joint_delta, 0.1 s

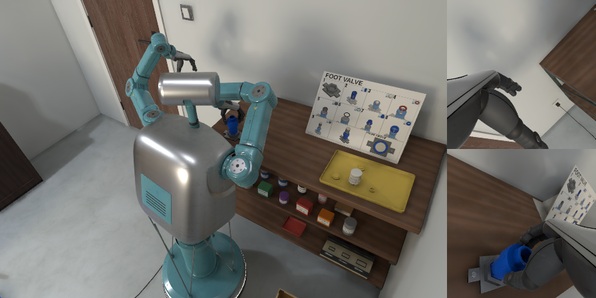R joints 133 -13 -95 94 -88 106 -41, 432 80 96, 0 1 -100, 80 -60 0, 49, tips 15 15 124, 25 78 126, 7 78 125. L joints 105 71 -31 116 89 -115 39, 439 369 261, 0 0 -100, -100 0 0, 96, tips 15 12 123, 21 -106 124, 4 -106 125. Torso joints 156. Base. Camera -436 -739 999, 51 54 -67, 66 -75 -10

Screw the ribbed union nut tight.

R491450488392576565626485t504542486i497478495m499478493 L500500500500501500501500
